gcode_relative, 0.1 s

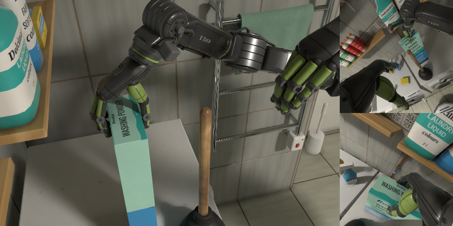R 658 -138 379, 0 17 -98, 100 1 1, 59, tips 14 6 124, 20 80 125, 4 80 126, -13 80 122, -28 79 109. L 361 3 496, 0 0 -100, -100 0 0, 96, tips 15 12 123, 21 -106 124, 4 -106 125, -13 -107 122, -28 -104 102. Camera 671 389 820, -15 -77 -62, -97 23 -5

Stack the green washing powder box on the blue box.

T1 G91 G1 X0.0 Y0.0 Z0.0 A0.0 B0.0 C0.0 S66.5
T1 M100 (thumb) 0.0 -4.0 0.0
T1 M100 (index) 0.0 5.0 0.0
T1 M100 (middle) 0.0 5.4 0.1
T1 M100 (ring) 0.0 4.3 0.1
T1 M100 (little) -0.5 5.7 -0.5
T2 G91 G1 X-0.3 Y0.0 Z0.1
